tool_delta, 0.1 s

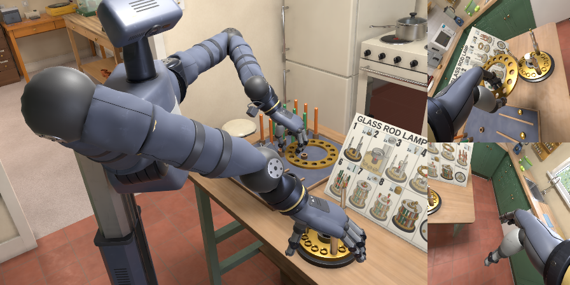R 142 552 541, 0 100 0, 100 0 -3, 96, tips 15 -12 123, 21 106 124, 4 106 125, -13 107 122, -28 104 102. L 169 652 1063, 0 100 4, -92 -1 40, 24, tips 16 -28 124, 24 -67 125, 7 -66 126, -11 -42 56, -22 -42 51. Base. Camera 892, -5 49 87, 99 11 0

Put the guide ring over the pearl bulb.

R500500500 L513488496501499512486t504468487i498518494m499518492r500500500l500500500 B500500500
